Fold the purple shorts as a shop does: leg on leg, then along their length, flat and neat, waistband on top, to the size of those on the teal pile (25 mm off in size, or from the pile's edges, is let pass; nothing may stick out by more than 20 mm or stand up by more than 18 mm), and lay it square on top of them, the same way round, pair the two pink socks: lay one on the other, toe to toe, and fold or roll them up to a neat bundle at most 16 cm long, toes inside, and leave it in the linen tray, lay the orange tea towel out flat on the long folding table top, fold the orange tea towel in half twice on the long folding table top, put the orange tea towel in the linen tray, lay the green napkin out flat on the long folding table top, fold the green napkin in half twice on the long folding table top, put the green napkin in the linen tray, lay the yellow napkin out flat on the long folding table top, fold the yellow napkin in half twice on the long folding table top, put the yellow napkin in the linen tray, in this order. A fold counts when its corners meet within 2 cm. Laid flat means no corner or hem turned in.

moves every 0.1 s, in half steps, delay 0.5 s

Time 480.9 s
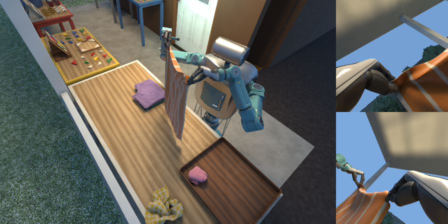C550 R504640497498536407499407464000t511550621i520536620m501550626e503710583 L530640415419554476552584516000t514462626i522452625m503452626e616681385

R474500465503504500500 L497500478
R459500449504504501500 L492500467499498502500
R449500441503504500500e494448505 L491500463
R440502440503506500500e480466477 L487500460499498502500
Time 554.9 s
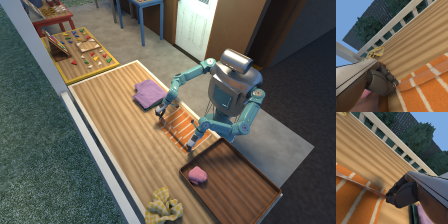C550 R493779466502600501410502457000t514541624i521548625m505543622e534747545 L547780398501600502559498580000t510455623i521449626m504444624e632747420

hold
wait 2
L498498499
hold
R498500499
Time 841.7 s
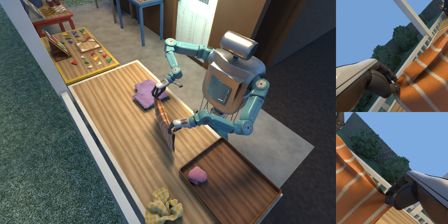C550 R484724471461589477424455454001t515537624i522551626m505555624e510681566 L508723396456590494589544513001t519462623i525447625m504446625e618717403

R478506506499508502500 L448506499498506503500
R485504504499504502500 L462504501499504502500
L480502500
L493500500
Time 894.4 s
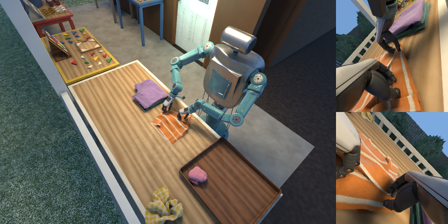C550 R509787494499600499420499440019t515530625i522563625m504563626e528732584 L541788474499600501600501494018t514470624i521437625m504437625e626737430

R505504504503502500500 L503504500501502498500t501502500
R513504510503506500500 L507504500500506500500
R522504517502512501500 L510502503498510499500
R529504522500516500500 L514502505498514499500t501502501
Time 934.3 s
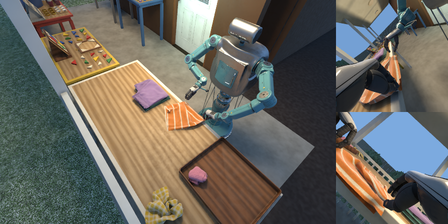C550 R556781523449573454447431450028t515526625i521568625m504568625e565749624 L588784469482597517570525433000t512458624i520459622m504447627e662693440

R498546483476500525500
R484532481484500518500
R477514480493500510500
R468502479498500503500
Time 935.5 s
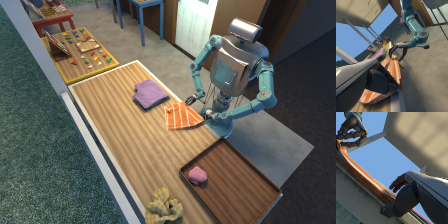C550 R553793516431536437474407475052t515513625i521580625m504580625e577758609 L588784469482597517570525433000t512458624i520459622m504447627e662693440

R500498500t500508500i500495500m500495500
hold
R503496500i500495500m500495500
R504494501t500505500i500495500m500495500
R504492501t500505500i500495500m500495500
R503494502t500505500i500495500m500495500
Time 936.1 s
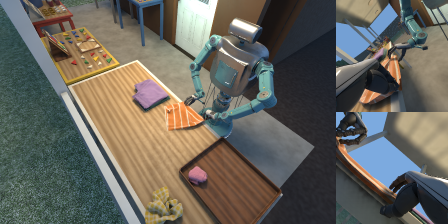C550 R552793515431536437473407475052t515513625i521580625m504580625e576757608 L588784469482597517570525433000t512458624i520459622m504447627e662693440

R503494502t500506500i500494500m500495500
R505494504t500506500i500494500m500495500
R505496504t500506500i500494500m500495500
R505498504t500506500i500494500m500495500
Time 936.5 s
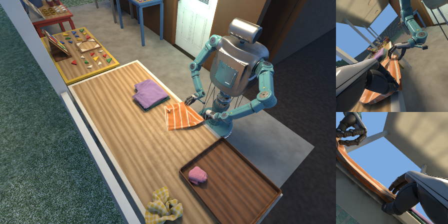C550 R553792515431536437473407475036t515522625i521573626m505573625e575757609 L588784469482597517570525433000t512458624i520459622m504447627e662693440

R505496504t500506500i500494500m500495500
R505496504t500506500i500494500m500495500
R505498504t500506500i500494500m500495500
R503498502t500506500i500494500m500495500
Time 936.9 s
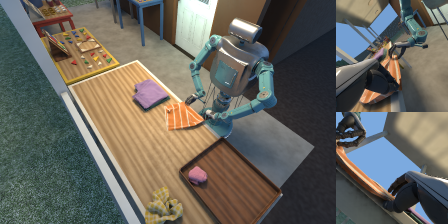C550 R554791516431536437473407475023t515529625i521566626m505567625e575757610 L588784469482597517570525433000t512458624i520459622m504447627e662693440

Rt500507500i500494500m500495500
Rt500508499i500493499m500494499
Ri500492498m500494500
Rt499504498i500493498m500494499
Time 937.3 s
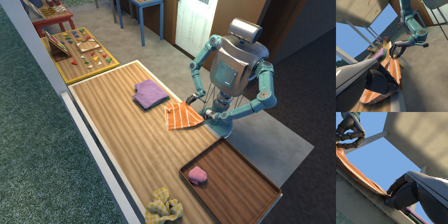C550 R555790517431536437473407475009t515536625i521558626m505560626e575757611 L588784469482597517570525433000t512458624i520459622m504447627e662693440

Rt500504498i499496499m500493499
Rt500508497i499495498m500497498
hold
hold
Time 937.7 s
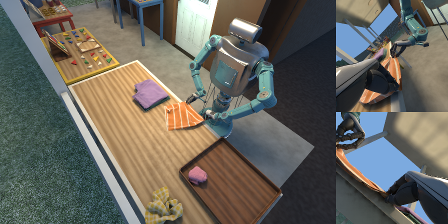C550 R555790517431536437473407475000t516540626i522554627m505556626e575757611 L588784469482597517570525433000t512458624i520459622m504447627e662693440

Rt500509498
hold
hold
R499500502
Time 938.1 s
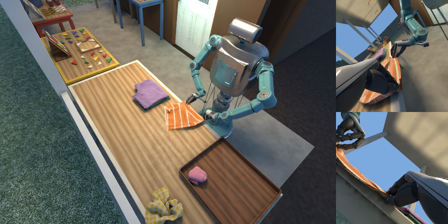C550 R555790517431536437474407475000t515537626i521552626m504554626e575757611 L588784469482597517570525433000t512458624i520459622m504447627e662693440

R496500505
R495500506
R494500508
R493500510
R493498510
R493498510
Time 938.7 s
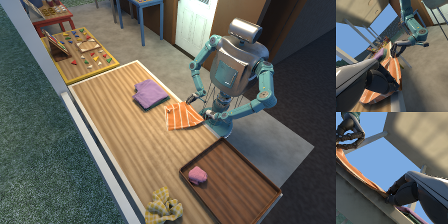C550 R555790517431536437474407475000t515539626i522553626m504555626e575757612 L588784469482597517570525433000t512458624i520459622m504447627e662693440

R493500510500498500500
R493498510
R493498510
R493498510
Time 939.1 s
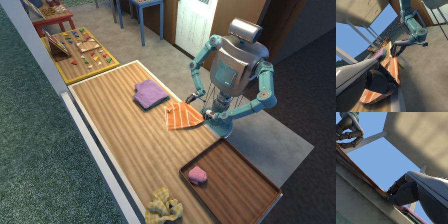C550 R554790519431536437474407475000t515539626i522553626m504554626e574756613 L588784469482597517570525433000t512457624i520459622m504447627e662693440

R492498511
R491498508 Lm501516492
R492500507
hold
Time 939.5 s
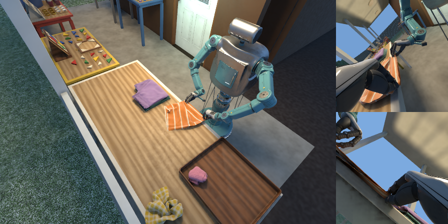C550 R553789520432536436474407475000t515539626i522553626m504554626e573756615 L588784470482597518570525433000t512457624i520458622m504446628e662693440

hold
hold
hold
hold
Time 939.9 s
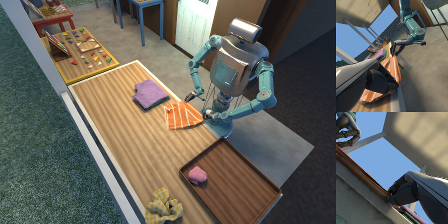C550 R552789522432536436474407475000t516540626i522554626m504553625e572755616 L588784470482597518570525433000t513456624i520458623m508444628e661693440

R496500505500502500500
R494500508t500506498
R491500508
R491498508i499495498
R491498508500502500500
R490500510
R490500510
R490500510
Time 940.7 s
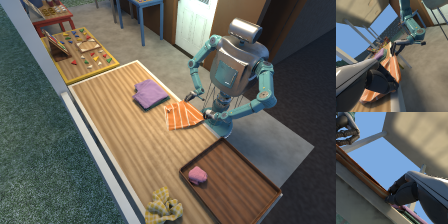C550 R551789522432536436473407475000t516539626i522554626m504553625e572755617 L588784470482597518570525433000t514456624i520458623m509444628e661693440

R491500508
R491500508
R495498506500502500500
Ri499494499
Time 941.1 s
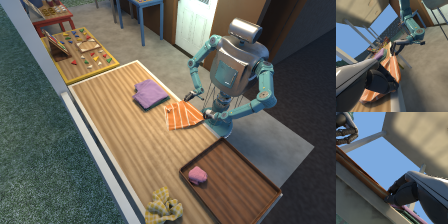C550 R550789523432536437473407475000t518539626i522555626m504553625e571755618 L588784470482597518570525433000t514456624i520458623m509444629e661693440

hold
hold
R497500500t499505499
hold
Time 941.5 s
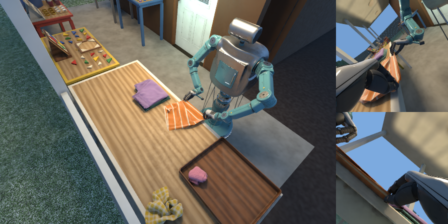C550 R549789524432536437473407475000t518539626i522554626m504553626e571754619 L588784470482597518570525433000t514456624i520458623m509444629e662693440

hold
R498500503
R496500505
R496500505
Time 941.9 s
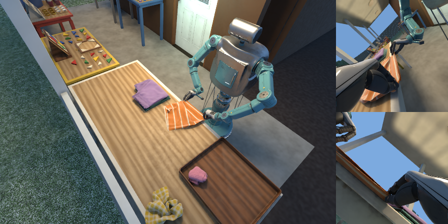C550 R549789525431537437473407476000t516540626i521554627m504552625e571754619 L588784470482597518570525433000t514456624i520458623m509444629e662693440

R495500504
R494500505500502503500
R495500506
hold
R496500505500500500500
hold
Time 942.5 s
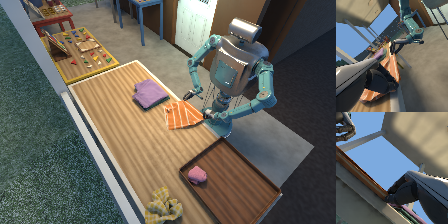C550 R549789525431536437473407476000t516540626i521554627m504552625e571754619 L588784470482597518570525433000t514456624i520458623m509444629e662693440

R496500502
hold
hold
hold
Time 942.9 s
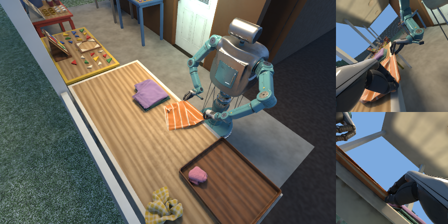C550 R549789526431536437474407476000t516540626i521554627m504552625e571754619 L588784470482597518570525433000t514456624i520458623m509444629e662693440

R496502505
R494502505
R492500507
R491498508
R491498508
R491500508
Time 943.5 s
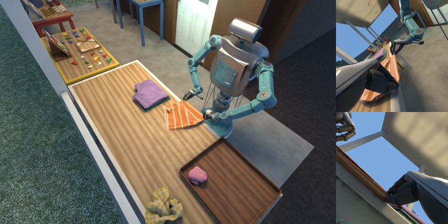C550 R548789526431536437474407476000t516540626i521554627m504552625e571754620 L588784470482597518570525433000t514456624i520458623m509444629e661693440

R491500508
R492500507
R492498507
R492500507
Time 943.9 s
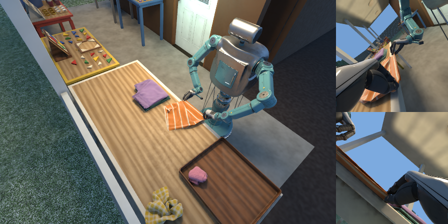C550 R548789527431536437474407476000t517539626i521554627m504552625e570754620 L588784470482597518570525433000t514456624i520458623m509444629e661693440

R494500505
hold
hold
hold
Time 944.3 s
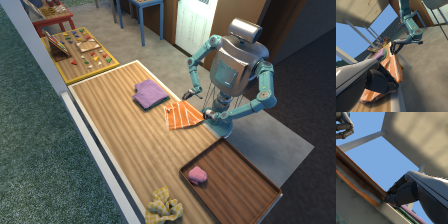C550 R547789528431536437474407476000t517539626i521553627m504552625e570753621 L588784470482597518570525433000t514456624i520458623m509444629e661693440

hold
hold
hold
hold
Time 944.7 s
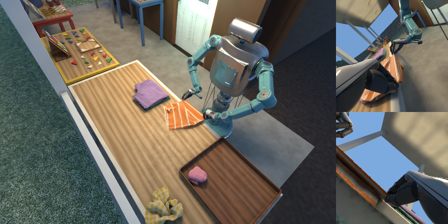C550 R546789528431536437474407476000t516541626i521552626m504552625e570753622 L588784470482597518570525433000t514456624i520458623m509444629e662693440

hold
hold
hold
R500498500501500498500t500511496i499492497m500498499
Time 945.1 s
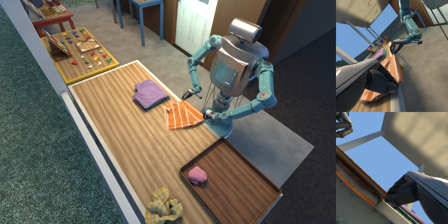C550 R546789528431536437474407476000t516541626i521552626m504552625e570753622 L588784470482597518570525433000t514456624i520458623m509444629e662693440

Rt501520492i499486494m500495498
R500498500t502529486i498481491m500492496
Rt502532485i497481490m500493496
Rt502531486
Ri497480490
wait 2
R499492502504500498500 L501494498
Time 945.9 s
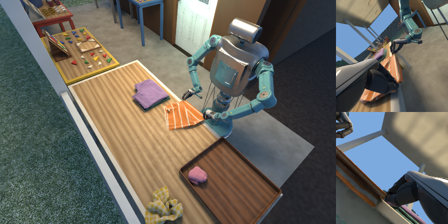C550 R546788528431537437473407475000t517543625i522550626m504546622e570753622 L588784470482597518570525433000t514456624i520458623m509444629e662693440

R500484503505500496500 L501488498
R502476501506500492500 L502482497e512492497
R501472498508500489500 L504480495
R502470497511500488500 L505480496
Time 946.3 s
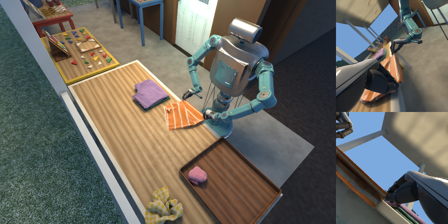C550 R546788528431537437473407475000t516546624i522552626m504544621e570753622 L588784470482597518570525433000t514456624i520458623m509444629e662693440

R502474497511500488500 L504480498
R502476494510500490500 L502482497e512492497
R503476492510500490500 L502482494
R504478491509500492500e486490499 L504484491
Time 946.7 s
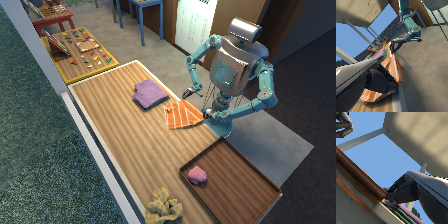C550 R547784528434544439468410471000t516547624i522553626m504544621e568750625 L588780469482597517570525433000t514456624i520458623m509444629e663692440

R506480489507500490500 L506484489e515494496
R509482484506500492500 L510486487
R513484482508500493500 L513486482
R512488484506500495500 L512488484e520500497
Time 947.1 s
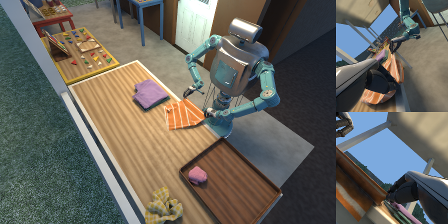C550 R548780527437553443461415464000t516547624i522553626m504544621e565748628 L589777469482597517570525433000t514456624i520458623m509444628e665689439

R508492489504500495500 L509494492
R505496494 L504498495
hold
hold
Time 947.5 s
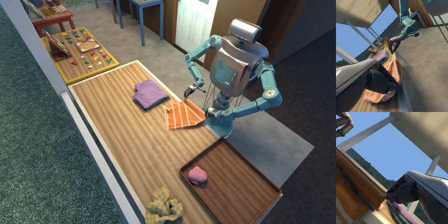C550 R550776524441560446456420459000t516547624i522553626m504544621e563748626 L591773466482597517570525433000t514456624i520458623m509444628e669688439

hold
hold
hold
R498498499 L500498500
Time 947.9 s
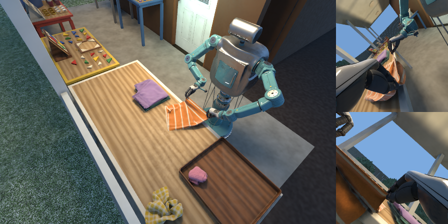C550 R551775523442562447455421458000t516547624i522553626m504544621e564748625 L592773465482597517570525433000t514456624i520458623m509444628e671688438

R494488491502500497500 L496484495500496500500e511498498
R488474483504500495500 L490470487500490503500
R480458473506500495500 L483456480502484504500e527492498
R475448464508500493500 L480450473505480504500
R474450458506500492500 L477454468504478505500
R475460456506500492500 L477464465502478504500
R472472454e479488459 L476480462502480504500
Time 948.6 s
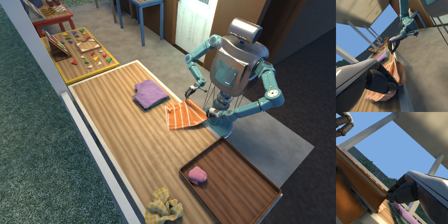C550 R550774522443563448454423457000t516547624i522553626m504544621e563747624 L591771464482597517571525435000t514456624i520458623m509444629e672688438

R472480451 L476490459502480507500
R471484448 L477496458502482507500
R471486446 L478496456502482507500
R471488443 L479498454502482507500
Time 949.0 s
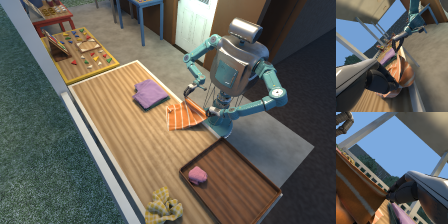C550 R545764514446568451450427454000t516548624i522553626m504545621e558744618 L586761458476596516579529446000t513456624i520458623m509444629e676685438

R470488440e493486447 L479500449502480507500
R471490438 L479498444504480505500
R471492438 L482498444502482504500
R476494449 L485498454501486506500
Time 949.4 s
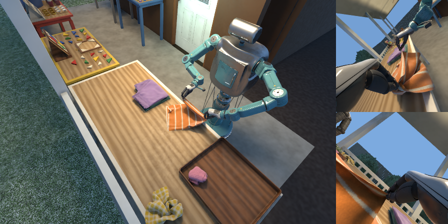C550 R539760504447570452449428453000t516548624i522553626m504545621e556743608 L581759450471595514585533458000t513456624i520458623m509444629e676687438

R482498464 L490502467499490504500
R492500481501500498500 L492500484500494503500
hold
hold
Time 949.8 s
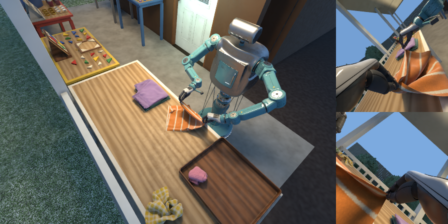C550 R533758491447569452449428453000t516548624i522553626m504545621e555740596 L577758439465593512588537470000t513456624i520458623m509444629e675690438

hold
hold
hold
hold
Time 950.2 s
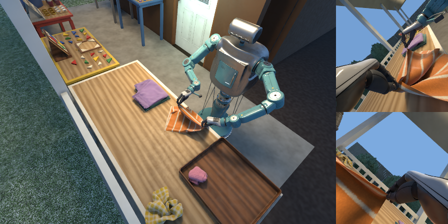C550 R530758484447570452448429452000t516548624i522553626m504545621e556739592 L575759433462592511589539476000t513456624i520458623m509444629e674692438

hold
hold
hold
hold
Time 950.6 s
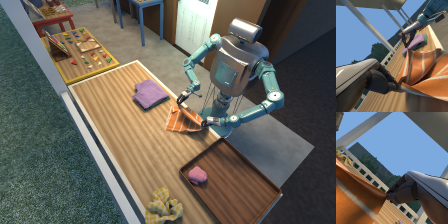C550 R530758484447570452449429452000t516548624i522553626m504545621e556739592 L575758433462592510589539476000t513456624i520458623m509444629e674692438

hold
hold
Lt505478490i499507496m495514492
Lt503497497i501488503m495501496
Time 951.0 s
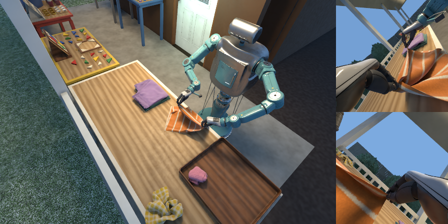C550 R530758484447570452449429452000t516548624i522553626m504545621e556739592 L575758433462592510589539476000t513456624i520458623m509444629e674692438

Lt502517501i501476504m498487499
Lt502522501i500473503m500488497
Lt504528502i501474503m500486498
Lt504524501i499476501
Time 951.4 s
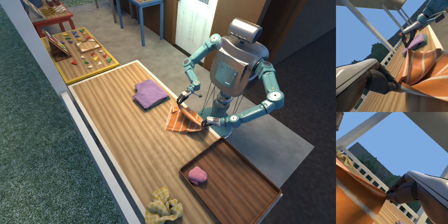C550 R530758484447570452449429452000t516548624i522553626m504545621e556739592 L575758433462592510589539476000t513456624i520458623m509444629e674692438

Lt501508500i499492500m500496500
Lt499500500i499498500
Lt499497500i500502500m500501500
Lt499497500i500502500m500501500
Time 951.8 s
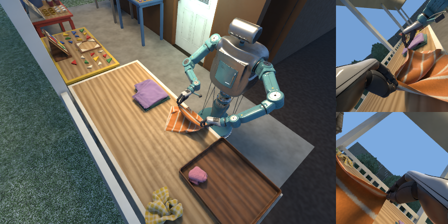C550 R530758484447570452449429452000t516548624i522553626m504545621e556739592 L575758433462592510589539476018t514468624i522438625m505433626e674692438

L500498500
hold
L500498500
hold
